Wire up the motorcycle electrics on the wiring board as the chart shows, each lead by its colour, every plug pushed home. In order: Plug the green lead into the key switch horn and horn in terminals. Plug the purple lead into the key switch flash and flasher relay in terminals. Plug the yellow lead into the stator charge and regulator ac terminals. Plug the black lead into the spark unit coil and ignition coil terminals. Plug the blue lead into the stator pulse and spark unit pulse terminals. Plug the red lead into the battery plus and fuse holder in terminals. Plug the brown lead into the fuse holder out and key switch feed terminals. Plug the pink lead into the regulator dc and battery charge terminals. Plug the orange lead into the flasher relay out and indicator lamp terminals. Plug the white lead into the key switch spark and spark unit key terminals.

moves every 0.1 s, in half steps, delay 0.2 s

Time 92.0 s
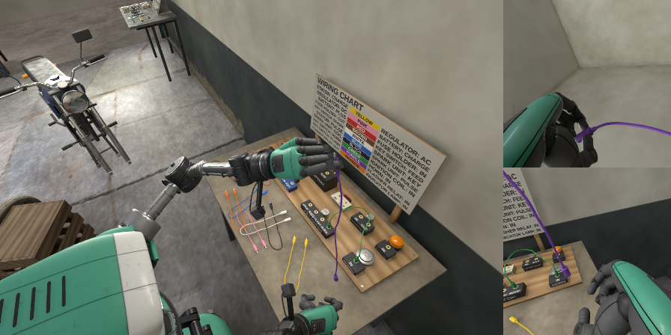C546 R529693312510573567599500486012t517528607i517566607m507544575r490540566l478539560e498680201 L533587338600500504498577564000t518464605i519443607m507455563r490457556l478459551e429651397

hold
hold
hold
hold
hold
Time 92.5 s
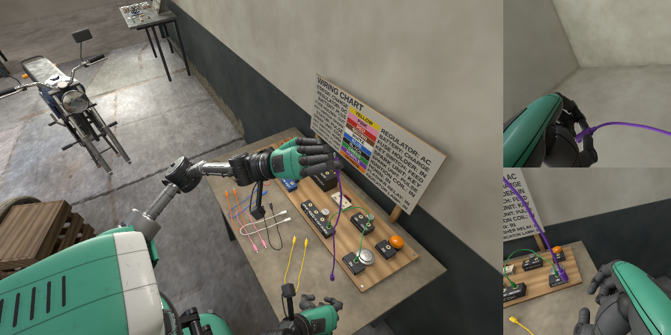C546 R529693312510573567599500486012t517528607i517566607m507544575r490540566l478539560e498680201 L533587338600500504498577564000t518464605i519443607m507455563r490457556l478459551e429651397

hold
hold
hold
hold
hold
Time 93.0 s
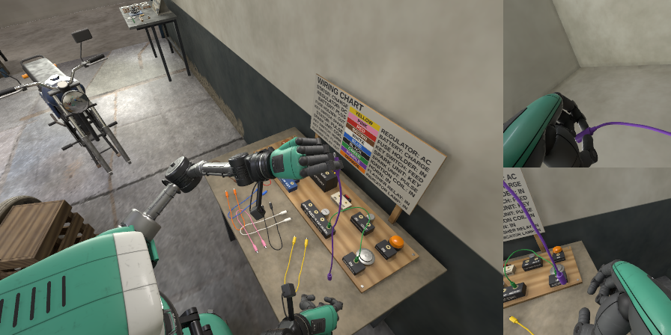C546 R529693312510573567599500486012t517528607i517566607m507544575r490540566l478539560e498680201 L533587338600500504498577564000t518464605i519443607m507455563r490457556l478459551e429651397

Li504517487
hold
hold
hold
hold
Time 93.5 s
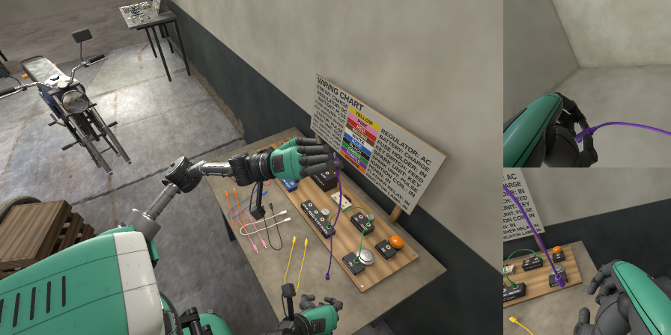C546 R529693312510573567599500486012t517528607i517566607m507544575r490540566l478539560e498680201 L533587338600500504498577564000t518464605i519443607m507455563r490457556l478459551e429651397

hold
hold
hold
hold
hold
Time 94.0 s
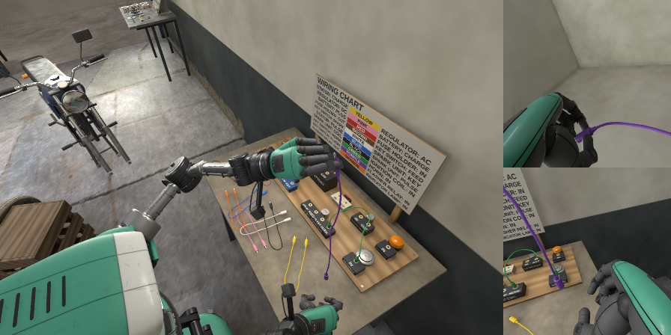C546 R529693312510573567599500486012t517528607i517566607m507544575r490540566l478539560e498680201 L533587338600500504498577564000t518464605i519443607m507455563r490457556l478459551e429651397

hold
hold
hold
hold
hold
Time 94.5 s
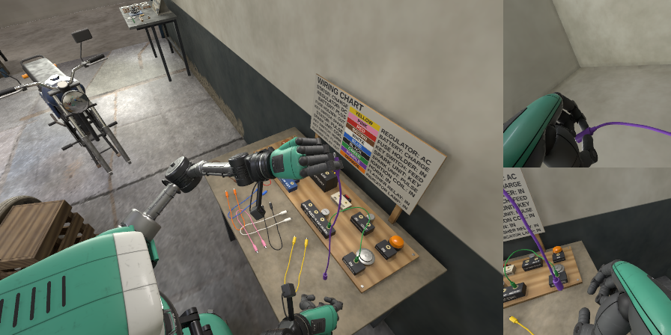C546 R529693312510573567599500486012t517528607i517566607m507544575r490540566l478539560e498680201 L533587338600500504498577564000t518464605i519443607m507455563r490457556l478459551e429651397

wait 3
R508498515
R518496532
R524494548
R525494552
R519496551502500501500
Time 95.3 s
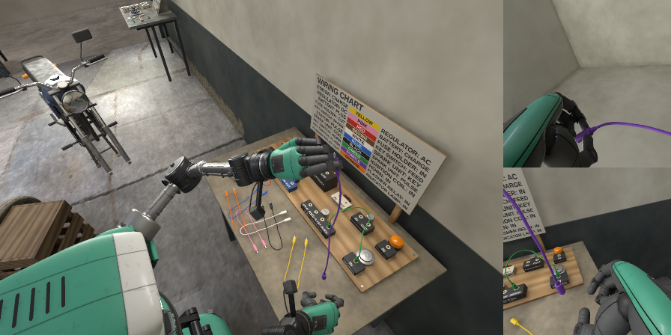C546 R531693316510573567599500486012t517528607i517566607m507544575r490540566l478539560e501682207 L533587338600500504498577564000t518464605i519443607m507455563r490457556l478459551e429651397

R513498543
R506498531
R501498521
hold
hold
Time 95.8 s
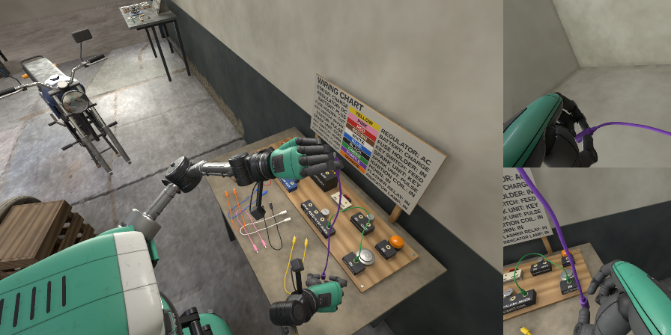C546 R535692327509573568599500486012t517528607i517566607m507544575r490540566l478539560e505684217 L533587338600500504498577564000t518464605i519443607m507455563r490457556l478459551e429651397

Lt502486494i504518486
hold
hold
hold
R498500499
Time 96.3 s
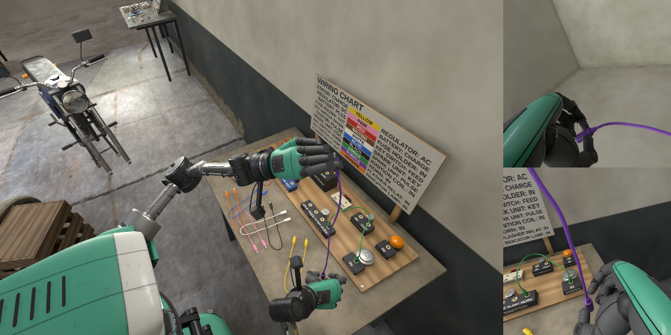C546 R535692328510573568599500486012t517528607i517566607m507544575r490540566l478539560e505684218 L533587338600500504498577564000t518464606i519444607m507455563r490457556l478459551e429651397

R494500498
hold
R498500499
hold
hold
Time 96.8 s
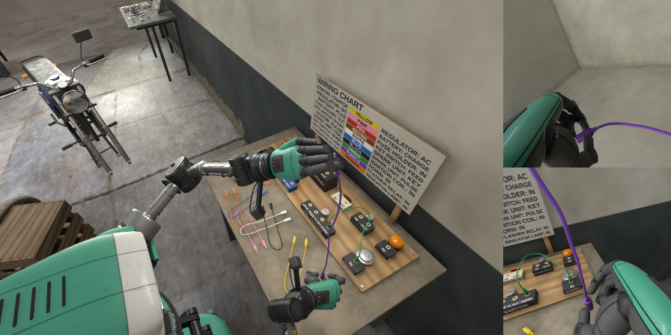C546 R534692328509573568599500486012t517528607i517566607m507544575r490540566l478539560e505684217 L533587338600500504498577564000t518464606i519444607m507455563r490457556l478459551e429651397

hold
R496498499t500505500i500496501
hold
R496498499i501495500
Rt500502500i501494500
Ri501495500
Rt500502500i500495500
Rt500501498i500497498m500500499
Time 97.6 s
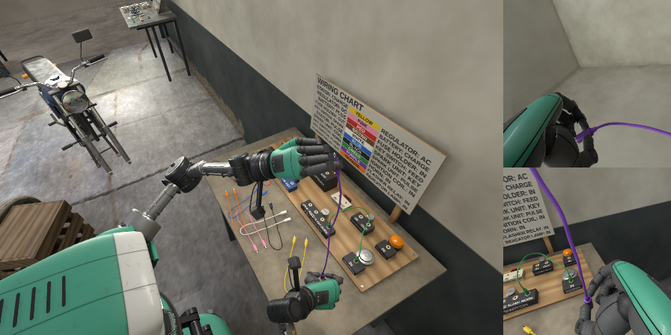C546 R533692328510573568599500486003t517533607i518559608m507544575r490540566l478539560e505684217 L533587338600500504498577564000t518464606i519444607m507455563r490457556l478459551e429651397

R500500500t501509495i502491494m500500497r500500498l501500498
Rt502516490i503485489r500500497
Rt502517491i503484489m500500497r500500497l501500497
Rt502518490i503482488m500500497r500500497
Ri503481488m500500497r500500497l501500497
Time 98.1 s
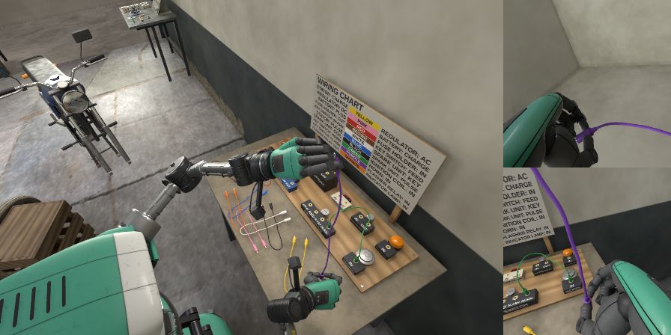C546 R533692328509573568599500486001t518535605i520557608m507544572r490540564l479539558e505685217 L533587338600500504498577564000t518464606i519444607m507455563r490457556l478459551e429651397

Rm500500497r500500497
Ri504481487m500500497r500500497l500500498
Rt503518489m500500497r500500497l500500498
hold
Rm500500497r499501498l500501498
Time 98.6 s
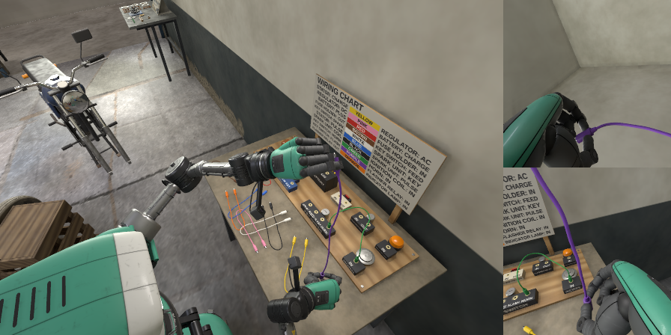C546 R533692328509573568599500486001t517535606i518557609m507544567r491540560l479539554e505685217 L533587338600500504498577564000t518465606i519444607m507455563r490457556l478459551e429651397

hold
R501494498499500496500 L498504501497502503500
R501486496498500491500m500501499r500502499l500501499 L497514503490504506500
R502474494496500484500e503484497 L497526505483504508500
R504464493496500478500 L497538505477506510500
R506454491495500472500 L497548505469508514500
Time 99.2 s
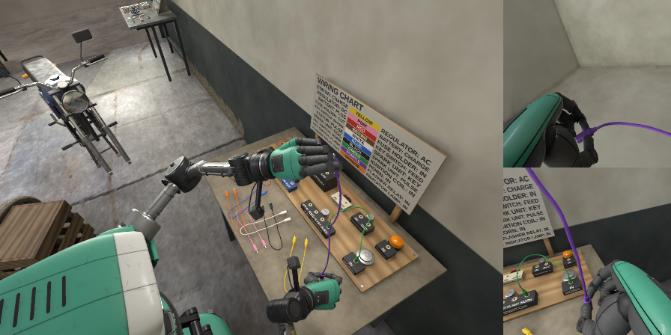C546 R534691327512573567599496486001t517535606i518557609m507544563r490542556l478541551e505683217 L533589339600502502497580560000t518465606i519444607m507455563r490457556l478459551e429654398

R508446488494500467500 L495558505462510517500
R509436488494500461500 L492568506457512520500
R511430489493500457500 L492574508455514521500
R511428489491500456500 L493578511453514522500
R512428487491500456500e501474490 L492580512451514522500
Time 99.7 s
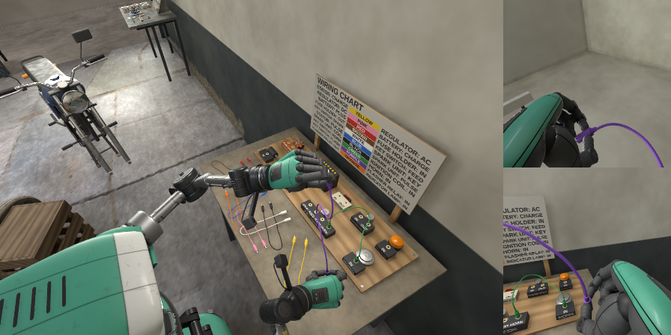C546 R536679325530571564595472487001t517535606i518557609m507545563r490542556l478541551e506680216 L532602340599514493490592538000t518465606i519444607m507455563r490457556l478459551e431668399

R512428485494500455500e497474487 L492580512451512522500
R510430484494500455500 L492580512453512522500
R510430484493500457500 L494578509453514522500
R510432484491500456500 L497580505453514522500
R510430486492500454500 L498580499453514522500
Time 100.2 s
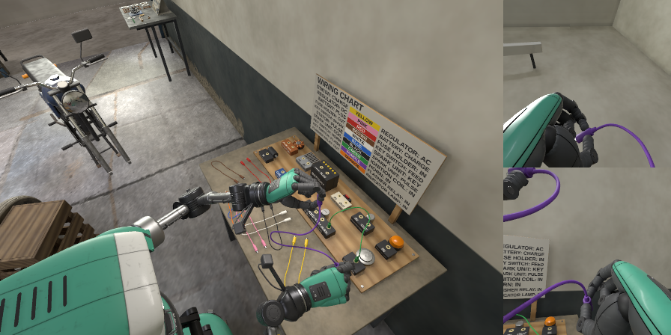C546 R541659321558556559575434490001t517535606i518557609m507545563r490542556l478541551e505674213 L529625342592525471472596495000t518465606i519444607m507455563r490457556l478459551e427694395

R507430489494500455500e493484486 L500580494452514524500
R506432493493500457500 L503580490450514524500
R505432495493500457500 L504582485451514522500
R504434499493500457500 L505584481453514522500
R501432504494500455500 L508582477453512522500
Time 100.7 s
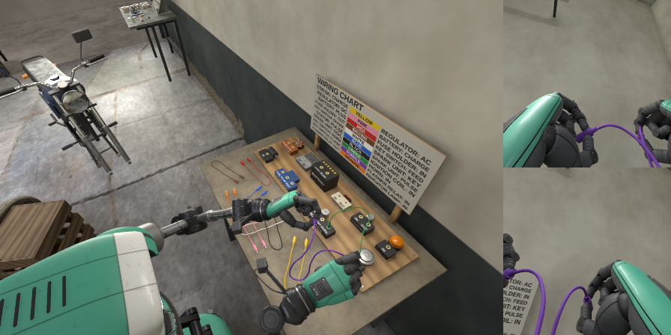C546 R543642318574537556547412495001t517535606i518557609m507545563r490542556l478541551e504671210 L528643341583526450453581464000t518465606i519444607m507455563r490457556l478459551e423709388

R498430508494500455500t503518490i505481485r500501499l500501500 L509580475453512522500
R495432511492500454500e503486505 L512580472453514522500e481548449
R494430513492500454500e502484507 L511580474453514522500e477540454
R494428515493500457500e506486510 L509580473452514524500e475538454
R496428515493498457500e507490514 L507576475453512522500e475534456
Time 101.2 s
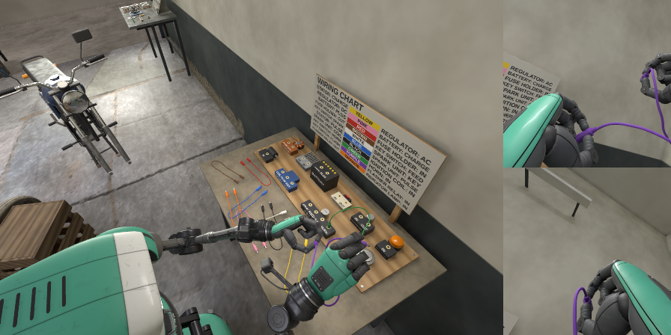C546 R544622320584507554506400503001t518534606i518557609m507545563r490543556l478542551e504668211 L530666334571513431433546441000t518465606i519444607m507455563r490457556l478459551e417726372

R498430516493498457500e507490514 L506570477457512520500e477526469
R498430516494500455500e506490516 L506560479464510517500e480514488
R498428514494500455500e507488519 L505550483469510514500e485508496
R498432514493500457500 L503538488476506512500e489506495
R498438514492500461500 L503528490483504508500e492506492
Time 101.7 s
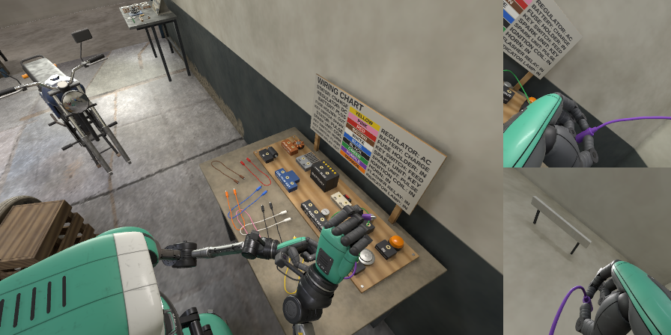C546 R543603324581478554468406509001t518534607i518557608m507545563r490543556l478542551e506665215 L532683328562497422422510438000t518465606i519444607m507455563r490457556l478459551e412732366

R497448512492498467500 L500516494493504504500e495504495
R496454507495498472500 L499506496498502501500e499502498
R497464505497500479500
R498474506498500485500 L500498500
R499486504498500491500
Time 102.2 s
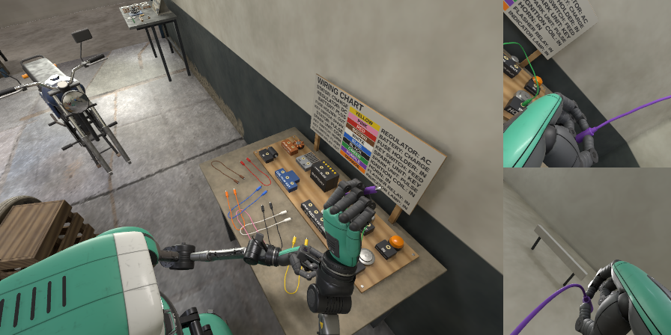C546 R542588327571458557442420514001t519534607i518556608m507545563r490543556l478542551e508662220 L532688326560491420420500440000t518465606i519444607m507455563r490457556l478459551e411733364

R499494502
hold
hold
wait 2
Lt501492497i502509494
Lt500499500i500501500
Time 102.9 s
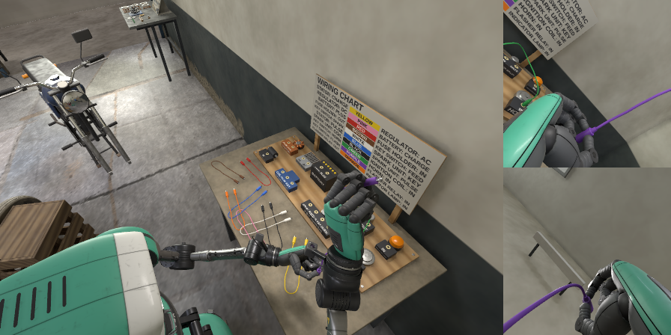C546 R542586327569455557437423515001t519534607i518556608m507545563r490543556l478542551e508662221 L532688326560492420420500440000t518465606i519444607m507455563r490457556l478459551e411733365

L500500500t500501500i499499500
Lt500502500i499498500
Lt500502500
Lt500503500i500498500
Lt500508500i499491500m500501504r500502504l500501503
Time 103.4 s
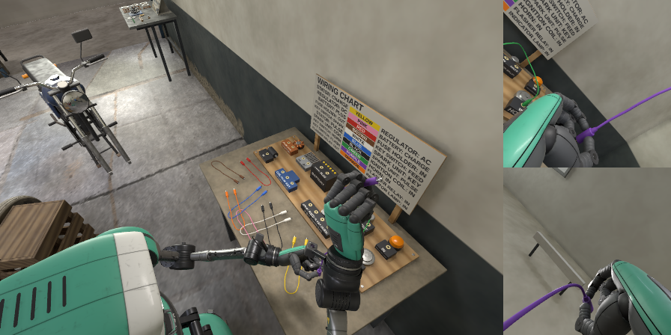C546 R542586327569455557437423515001t519534607i518556608m507545563r490543556l478542551e508662221 L532688326560492420420500440004t518467607i519442608m507455563r490457556l478459551e411733365

Lt500506499m500501506
Li499494500m500500506r500502507l501502506
Lm500500506r500500504l501501503
Lm500501505r500500504l500500503
Ll500500502
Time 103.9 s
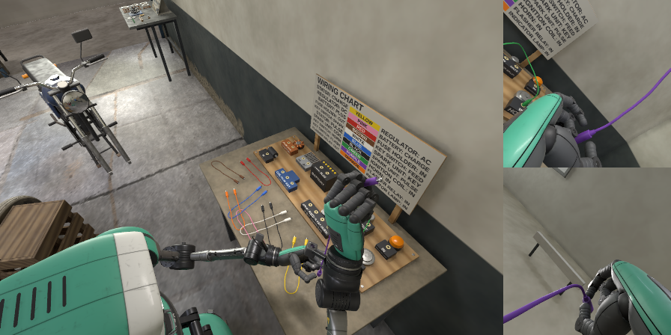C546 R542586327569455557437423515001t519534607i518556608m507545563r490543556l478542551e508662221 L532688326560492420420500440015t518474606i518433608m507456569r490459562l478461556e411733365

L497500503r500500502
Rt500518489 L492498508m499500501r500500502l501500502
L486498515503500503500
L485498519509500506500r500501501l501500501
L489500518515500512500
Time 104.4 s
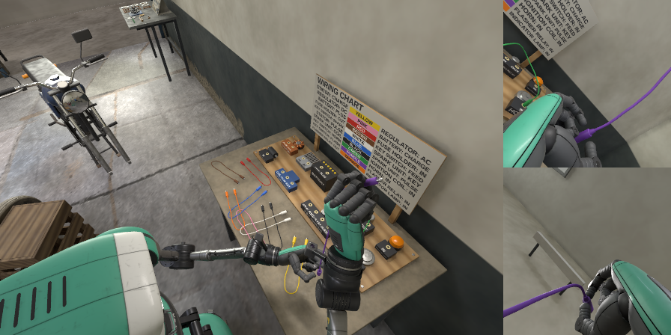C546 R542586327569455557437423515001t519534607i518556608m507545563r490543556l478542551e508662221 L532688327560492420420500440015t518474606i518432608m506457574r490459565l478461559e410733366

L492498512522500516500
L494498509528500520500
L494498509533500523500
L494500509538500529500
L491500510541500532500e540446550
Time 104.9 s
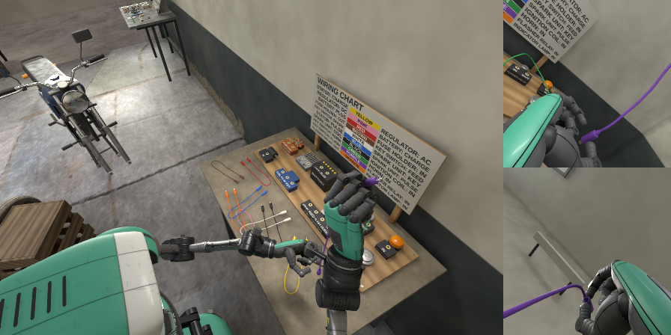C546 R542586327569455557437423515001t519534607i518556608m507545563r490543556l478542551e508662221 L529689330560510421420500440015t518474606i518432608m506457574r490460566l479461559e411729372

L491500510543502532500
L493500511543502532500
L494500509542500530500
L494500507534500526500
L495500505528500520500
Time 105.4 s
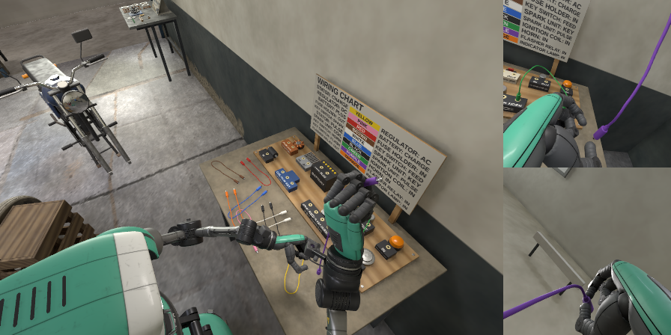C546 R542586327569455557437423515001t519534607i518556608m507545563r490543556l478542551e508662221 L527691333551551431420500440015t518474606i518432608m506457574r490460566l479461559e420717383

L497500503519500513500
L498498501512500509500
hold
hold
hold
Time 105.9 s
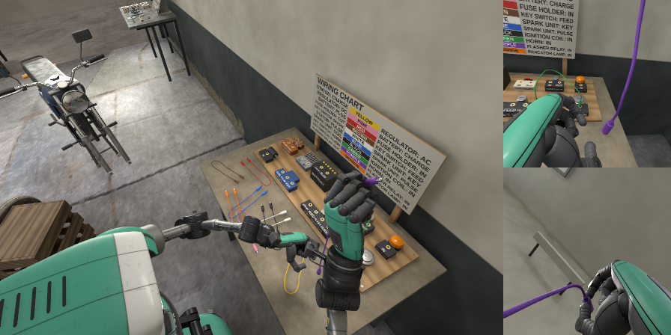C546 R542586327569455557437423515001t519534607i518556608m507545563r490543556l478542551e508662221 L526692335542572445420500439015t518474606i518432608m506457574r490460566l479461559e428708385

hold
hold
L501500498
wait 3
L509494490510500501500
L518490480518500503500
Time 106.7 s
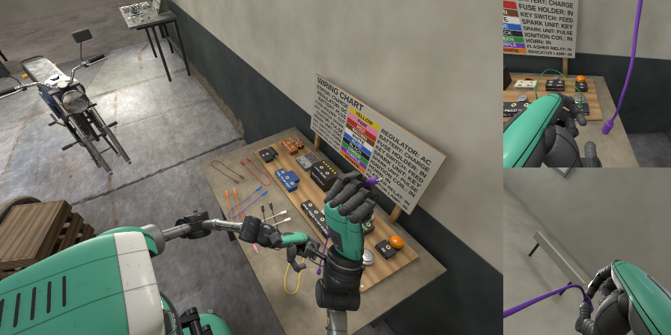C546 R542586327569455557437423515001t519534607i518556608m507545563r490543556l478542551e508662221 L526692335541573445420499439015t518474606i518432608m506457574r490460566l479461559e429708385

L525492469518500503500
L525498467510500501500
L520500472504500499500
L513500481
L507500489
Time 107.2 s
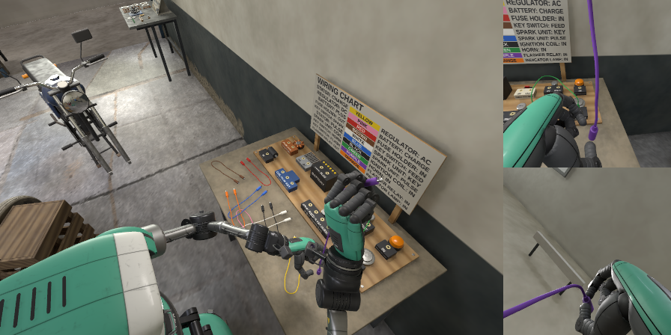C546 R542586327569455557437423515001t519534607i518556608m507545563r490543556l478542551e508662221 L531691329540579453420505440015t518474606i518432608m506457574r490460566l479461559e436704381

hold
hold
Rt499518489
hold
hold
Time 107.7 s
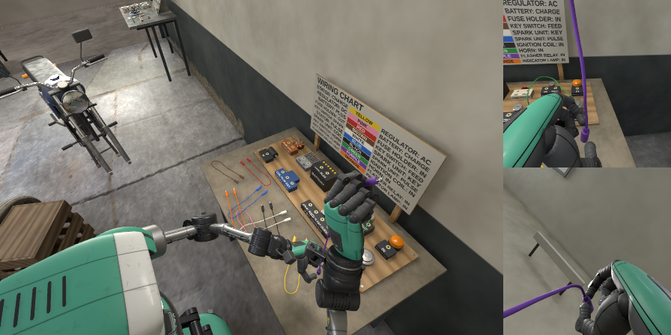C546 R542586327569455557437423515001t518534607i518556608m507545563r490543556l478542551e508662221 L532691328540579453420505440015t518474606i518432608m506457574r490460566l479461559e438703379

L498498501498500501500
L498498501496500501500
Rt503513494i504484488
hold
hold
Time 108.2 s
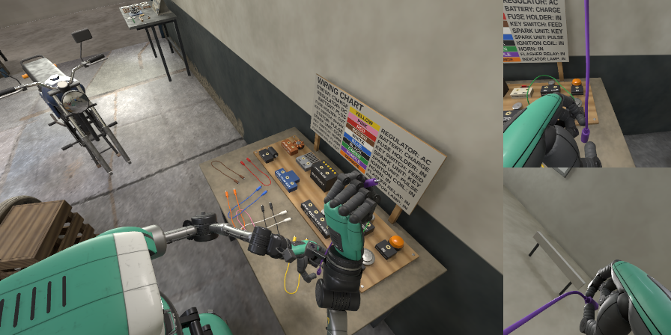C546 R542586327569455557437423515000t513536604i519556608m507545563r490543556l478542551e508662221 L532691328540578452420503440015t518474606i518432608m506457574r490460566l479461559e437704379

Rt505513494
hold
hold
hold
Lt500495500i500505500
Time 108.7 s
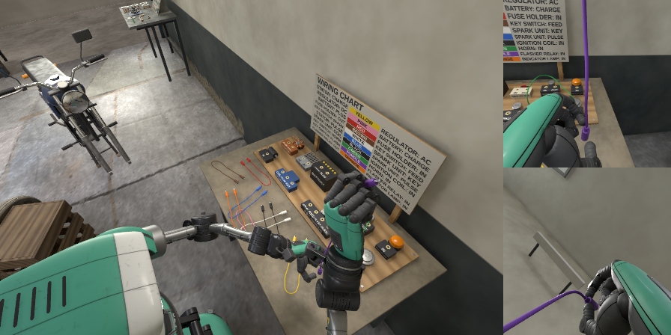C546 R542586327569455557437423515000t514536605i519556608m507545563r490543556l478542551e508662221 L532691328540578452420503440015t518474606i518432608m506457574r490460566l479461559e437704379

L499498502
Li500505500
Lt500498500i501505500
Li501505500
Lt500498500i501505500
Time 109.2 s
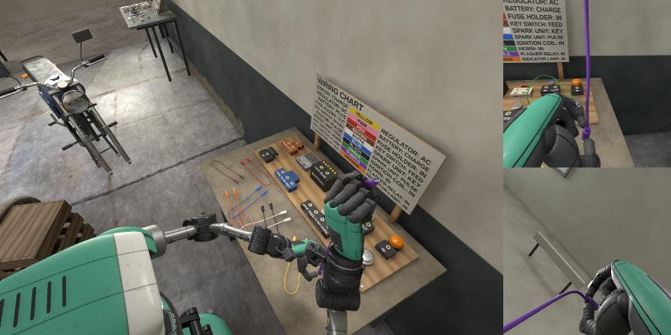C546 R542586327569455557437423515000t514536605i519556608m507545563r490543556l478542551e508662221 L532691328540578452420503440007t518469606i518438608m506457574r490460566l479461559e437704380

Lt500497500i500505500
Rt506514494i504483487 Lt500496500i500505500
Lt500501500i500501499
Lt500495497i501506496m500499499r500500499l500500499
L500500500t501488493i502512492m501500497r500500497l500500497
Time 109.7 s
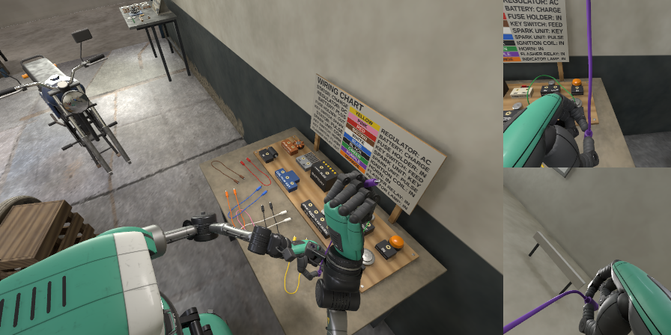C546 R542586327569455557437423515000t515536605i519556608m507545563r490543556l478542551e508662221 L532691328540578452420503440002t518467607i518443609m506457574r490460566l479461559e437704380

Lt502483491i503515490
Lm500500497r500500497l501500497
Lt503485492i498515490m500500497r500500497
Rt504515493 Lt503489495i500512493m500500497l501499498
Rt504516493i504482487 Lt502492496i501510495m500500497r500500497l500500498
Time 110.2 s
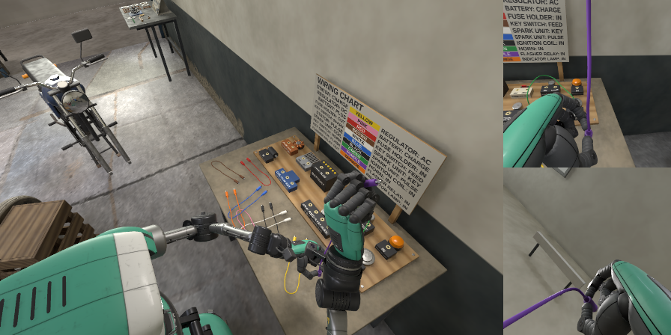C546 R542586327569455557437423515000t516535605i519556608m507545563r490543556l478542551e508662221 L532691328540578452420503440000t517465606i520443608m506457570r490460562l479461556e437704380

Ri504482486 Li501509495m500500497l500500498
Lm500500497r500499497l500500498
hold
Lt501491495m500499498r500499498l500499498
L498498499
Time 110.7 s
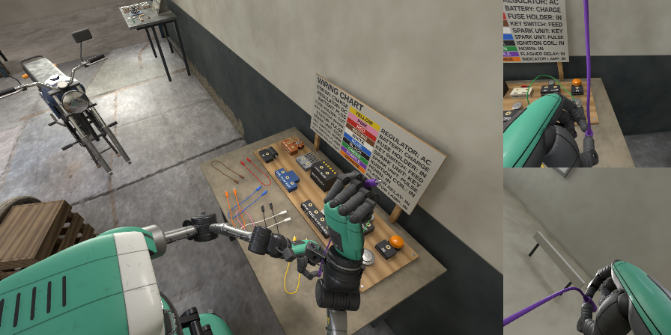C546 R542586327569455557437423515000t517535605i519556608m507545563r490543556l478542551e508662221 L532691328540578452420503440001t518466607i518444608m507457565r490460558l479460553e437704380

hold
Lm500499499r500499499l500499499
hold
hold
Lt500495498i501505498
Lt500499500i500501500
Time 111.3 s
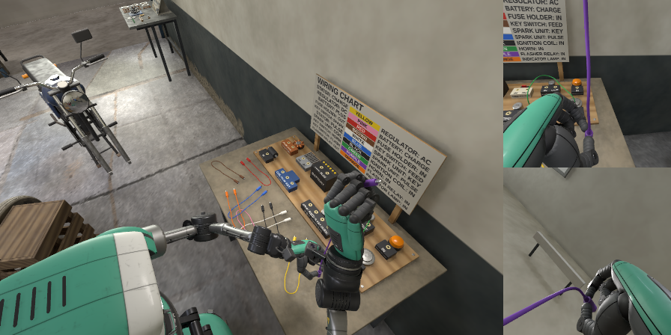C546 R542586327569455557437423515000t517535606i519556608m507545563r490543556l478542551e508662221 L532691328540578452420503440002t518466607i518444608m506455563r490458556l478458551e437704380

Lt500501500i500499500r500501500
Lt500502500i500498500
Lt500503499i500497499
Lt500503500
Lt500506500i499492499m500501504r500500503l501502502
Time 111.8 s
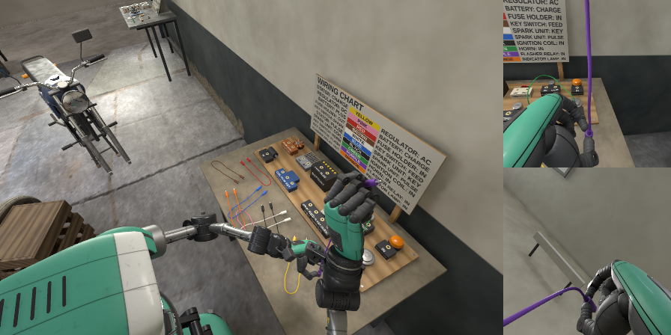C546 R542586327569455557437423515000t517535606i519556608m507545563r490543556l478542551e508662221 L532691328540578452420503440004t518467607i518442609m506455563r490459556l478458551e437704380

Lt500503500m500500506r500501504l501502505
Lt500501500i499496500m500500506r500501507l500501504
Lm500500506l500501502
Lm500501505r500500502l500501504
Lr500500502
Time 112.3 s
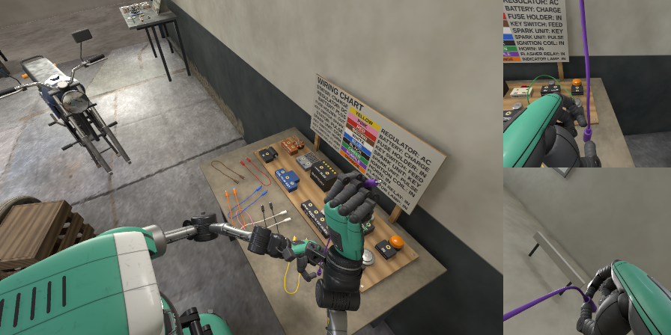C546 R542586327569455557437423515000t517535606i519556608m507545563r490543556l478542551e508662221 L532691328540578452420503440013t518472607i517434608m506455569r491460562l478460555e437704380

Ll500499503
Lm500500501l501500502
Lr500499502
hold
hold
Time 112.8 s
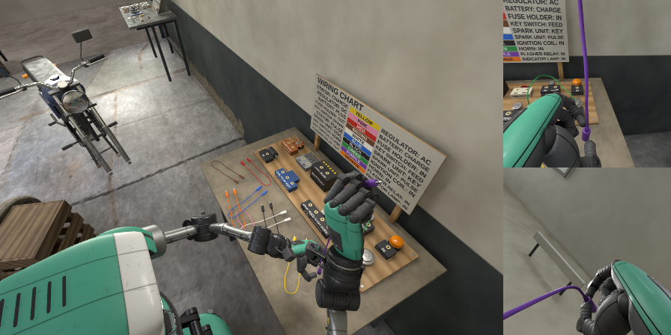C546 R542586327569455557437423515000t517535606i519556608m507545563r490543556l478542551e508662221 L532691328540578452420503440012t518472607i517434608m507456574r491460565l479461559e437704380

hold
hold
L502502501494500498500
L504504501488500497500
L505504503486500496500
L503502503490500497500
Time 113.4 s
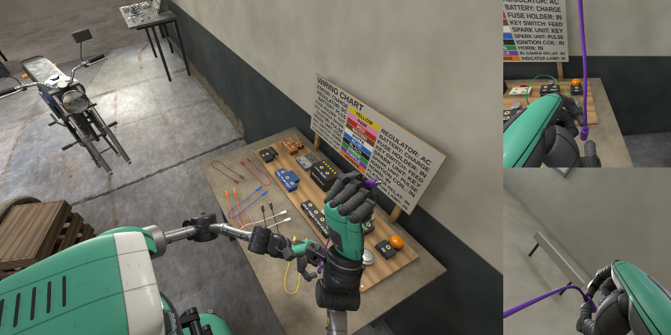C546 R542586327569455557437423515000t518535606i519556608m507545563r490543556l478542551e508662221 L532691328540577450420502440012t518472607i517434608m507456574r491459566l479461560e437704380

hold
hold
hold
L499500502
L499500504
L499500504
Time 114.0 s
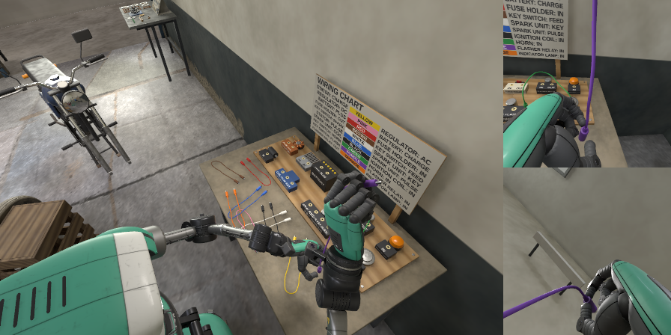C546 R542586327569455557437423515000t518535606i519556608m507545563r490543556l478542551e508662221 L533691328541573446420500440012t518472607i517434608m507456574r491459566l479461560e435706379

hold
hold
L500498500506500502500
L501500502512500503500
L501500502514500504500
L499500502510500503500
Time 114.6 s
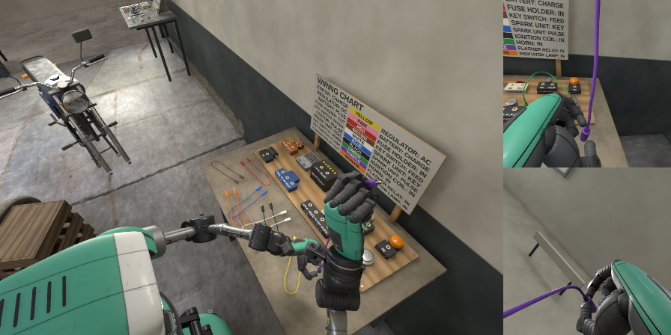C546 R542586327569455557437423515000t518535606i519556608m507545563r490543556l478542551e508662221 L533691329541574447420501440012t518472607i517434608m507456574r491459566l479461560e435706380

hold
L500498500502500501500
hold
hold
hold
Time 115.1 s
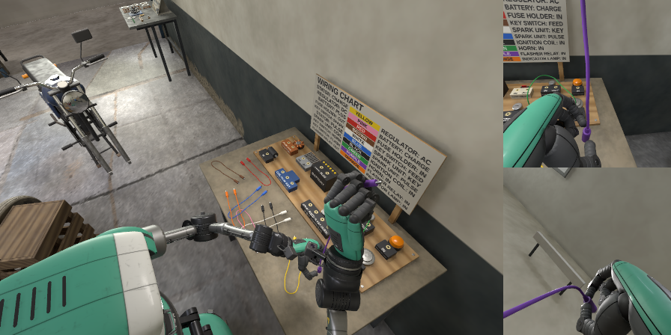C546 R542586327569455557437423515000t518535606i519556608m507545563r490543556l478542551e508662221 L533692329540578452420503440012t518472607i517434608m507456574r491459566l479461560e437704380

Lt500495500i501505500
hold
L499498498i501505500
Lt500498500i501505500
Li500505500
L500500500t500498500i500505500
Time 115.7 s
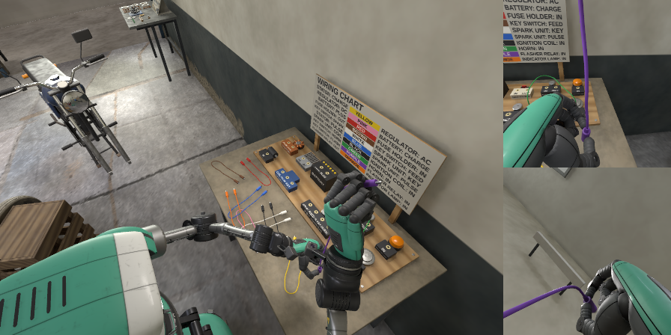C546 R542586327569455557437423515000t518535606i519556608m507545563r490543556l478542551e508662221 L533691329539578452420503440004t518467607i519441608m507456574r491459566l479461560e437704380

Lt500498498i500503498r499500499
L500502500t501490494i502509493m500500497r499500497l500500498
Lt502484490i503515489l500500497
L498500499t502483490i504516489m500500497r500500497
Lt502483491i503517489m500500497r500500497l501499497
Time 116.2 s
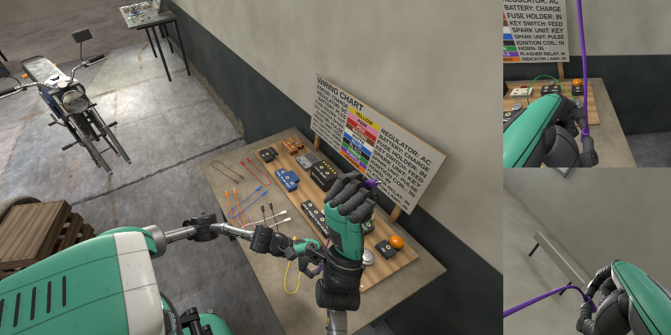C546 R542586327569455557437423515000t518535606i519556608m507545563r490543556l478542551e508662221 L533692329539578452420503440000t518465605i519444607m507456572r490460564l479461558e437704380

Lm500500497r500500497
Lm500500497r500500497l501499498
Li503517489m500500497r500499497l500500498
hold
Lm500500497r500499497l500500498
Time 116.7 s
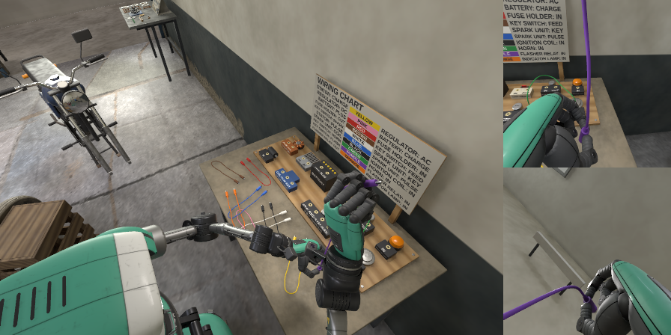C546 R542586327569455557437423515000t518535606i519556608m507545563r490543556l478542551e508662221 L533692329539578452420503440000t517464605i519444607m507456568r490460560l479460555e437704380

hold
Lt502487494i503513492
Lt501496498i501505497m500500501r500500501l500500501
Lt500501500i501500500m500500502
Lt500501500i500499500
